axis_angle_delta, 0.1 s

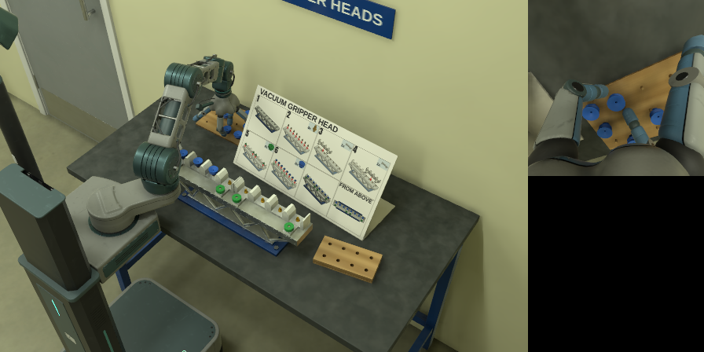R 659 47 35, 0 0 -100, 94 33 0, 42, tips 0 -31 158, 124 0 138, 0 30 157, -124 0 138. Base. Camera -648 -1170 1579, 55 44 -71, 60 -80 -3

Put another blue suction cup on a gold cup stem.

position: 0.0 0.0 -0.7; rotation: 0.22 -0.95 -0.20 0.1; gripper: 4.2; thumb: 0.0 0.0 0.0; index: 0.0 0.0 0.0; middle: 0.0 0.0 0.0; ring: 0.0 0.0 0.1
base: 0.0 0.0 0.0
